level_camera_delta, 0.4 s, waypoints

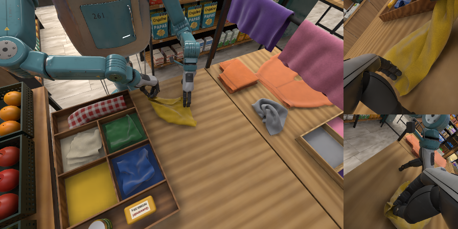R -78 546 451, 0 100 0, 91 0 42, 0, tips 12 42 123, 17 53 125, 3 52 124. L 91 614 497, 0 100 1, -4 -1 100, 90, tips 15 6 124, 21 -99 125, 4 -100 125. Base. Camera 1379, 3 85 53, 100 -4 0

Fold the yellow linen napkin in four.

R501501499500500500501t507522491i503486494m501493496 L498494500502503500499t500499500i500500500m500503501 B500500500
